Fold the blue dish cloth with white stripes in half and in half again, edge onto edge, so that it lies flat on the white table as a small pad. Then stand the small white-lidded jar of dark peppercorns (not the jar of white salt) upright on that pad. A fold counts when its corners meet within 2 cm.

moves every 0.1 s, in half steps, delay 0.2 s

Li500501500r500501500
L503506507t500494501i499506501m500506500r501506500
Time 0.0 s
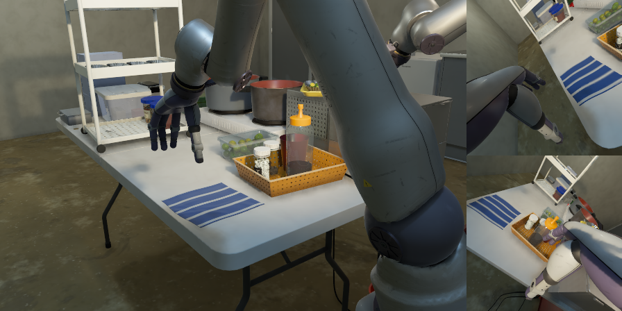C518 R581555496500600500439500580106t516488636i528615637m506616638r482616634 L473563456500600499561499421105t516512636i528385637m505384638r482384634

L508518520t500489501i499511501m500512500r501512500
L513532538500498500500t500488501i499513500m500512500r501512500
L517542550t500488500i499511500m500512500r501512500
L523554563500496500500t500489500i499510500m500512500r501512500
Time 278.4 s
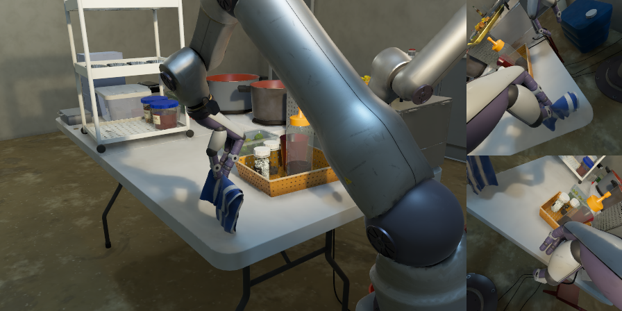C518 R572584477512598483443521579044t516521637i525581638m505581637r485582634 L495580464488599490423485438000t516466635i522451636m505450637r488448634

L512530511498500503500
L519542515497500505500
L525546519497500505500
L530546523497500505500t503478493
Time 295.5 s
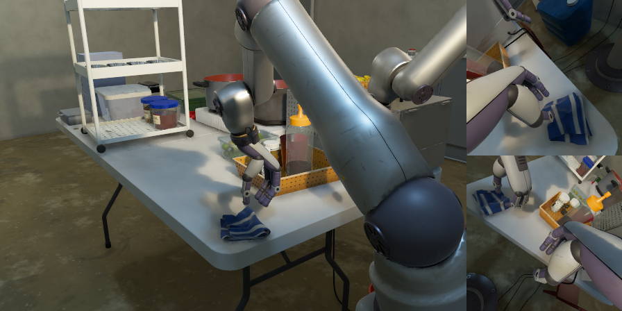C518 R572584477512598483443521579044t516521637i525581638m505581637r485582634 L512601474476596486416472454035t516474637i525423638m506422638r486422634

L483464493507504486500
L489478495504502491500
L494490498
hold
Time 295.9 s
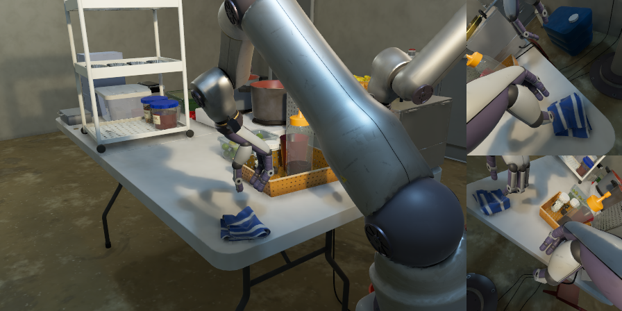C518 R572584477512598483443521579044t516521637i525581638m506581637r485582634 L509591472486599494412485456035t516474637i525423638m506422638r486422634

hold
L500500500
hold
L496510499498506496500
L491524496499516490500
L486536493498524484500
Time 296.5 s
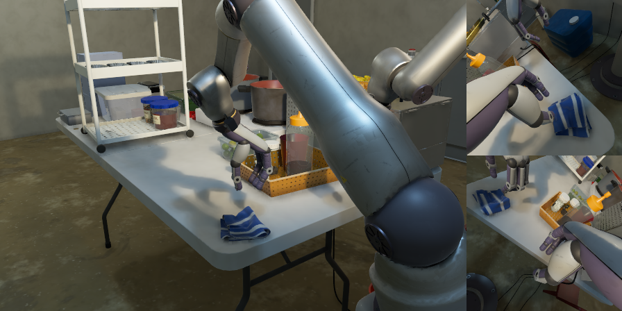C518 R572584477512598483443521579044t516521637i525581638m505581637r485582634 L508591472488599494412486455035t516474637i525423638m505422638r486422634

L481540492498528482500
L481544492498526484500
L484540494499522487500
L492536497498514492500
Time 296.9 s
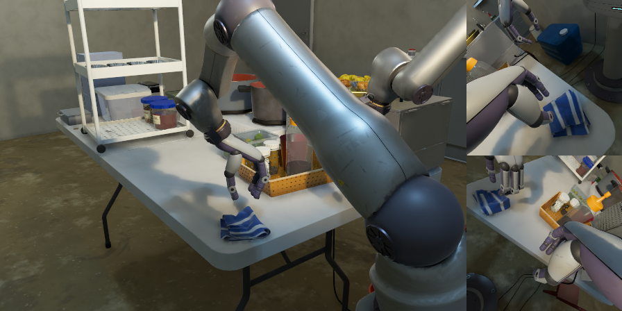C518 R572584477512598483443521579044t516521637i525581638m506581637r485582634 L506598471497600494405495471035t516474637i525423638m505422638r486422634

L497532498498506496500
L498530499
L497532501
L500530500
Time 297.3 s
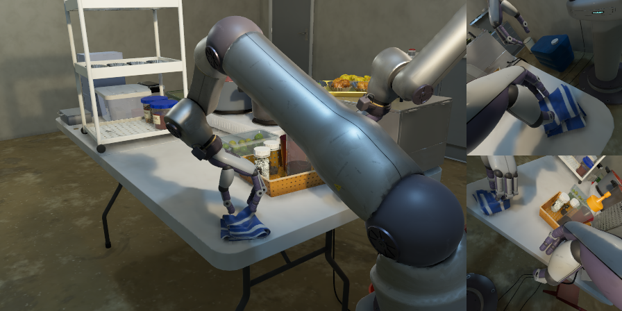C518 R572584477512598483443521579044t516521637i525581638m506581637r485582634 L504605470503600493402502482035t516474637i525423638m505422638r486422634

L500526500
L500522500
L500520500
L500514500
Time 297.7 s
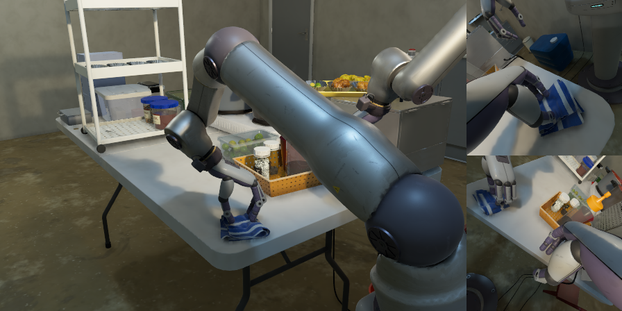C518 R572584477512598483443521579044t516521637i525581638m506581637r485582634 L504612470503600493402502482035t516474637i525423638m506422638r486422634

L500510500
Lm500499501
hold
Lt500501500i500499501m500498502r500498500
L498510499501500503500t500507499i501494500m500492502r499493500
L496512499498500506500i501493500m500491502r499492500
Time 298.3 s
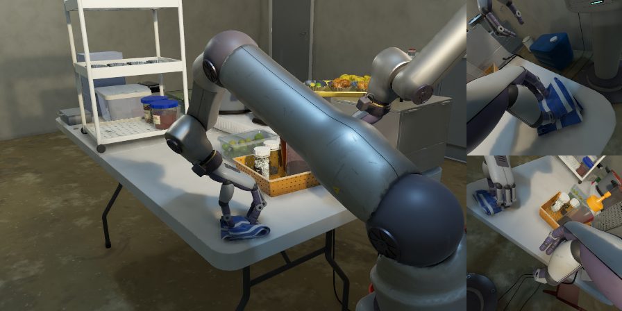C518 R572584477512598483443521579044t516521637i525581638m506581637r485582634 L504614470503600493402502482034t517474637i525423638m506424637r486423634

L494512498t500508500i501493500m500490502r499493499
L496512499m500491502
L496512499i500497500m500491502r500498500
hold
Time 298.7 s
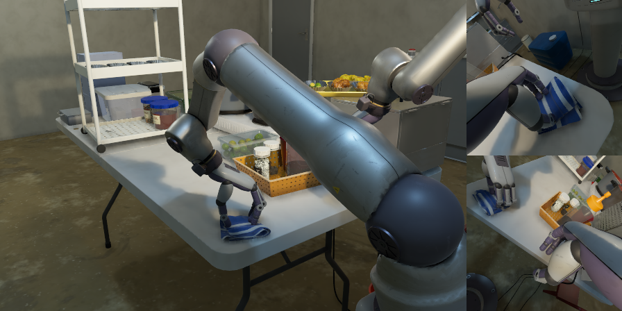C518 R572584477512598483443521579044t516521637i525581638m505581637r485582634 L503614469501600493402500482046t516480636i525416638m505419637r485414633

Lr500497500
Lt500498500i500502500m500498501r500505500
Lm500499501r501508500
Lt500498500
hold
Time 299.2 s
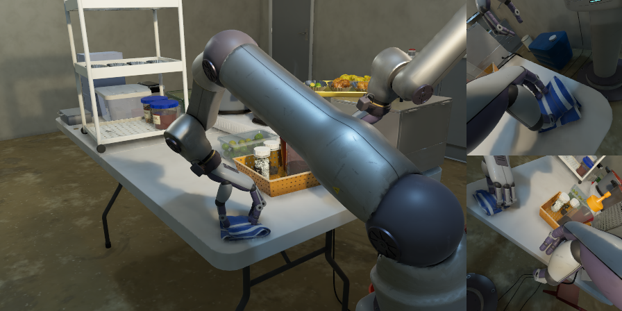C518 R572584477512598483443521579044t516521637i525581638m505581637r485582634 L503614469502600493402500482047t517480636i526415638m506418637r485413633

Li500501500r500502500
hold
L500504500m500499501r500502500
L500490500t500498500i500501500
L500476500
